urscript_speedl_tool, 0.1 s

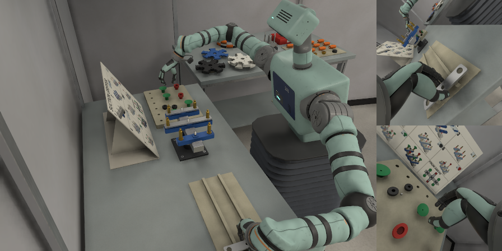R -117 661 1290, 0 100 0, -95 0 -30, 27, tips 13 20 104, 18 60 106, 3 59 105. L 145 745 466, -2 100 3, 30 3 -95, 22, tips 12 -21 105, 18 -56 106, 4 -56 106. Base. Camera 750, -2 58 81, 100 3 0

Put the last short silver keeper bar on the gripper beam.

speedl(in_tool([0.000, 0.000, 0.000, 0.00, 0.00, 0.00]), a=5) # right
rq_move(169) # right
set_thumb([0.000, 0.000, 0.000]) # right
set_index([0.000, 0.000, 0.000]) # right
set_middle([0.000, 0.000, 0.000]) # right
speedl(in_tool([0.000, 0.000, 0.000, 0.00, 0.00, 0.00]), a=5) # left
rq_move(239) # left
set_thumb([0.000, -0.046, -0.015]) # left
set_index([0.002, 0.030, -0.010]) # left
set_middle([0.000, 0.014, -0.006]) # left
set_base([0.000, 0.000, 0.00])
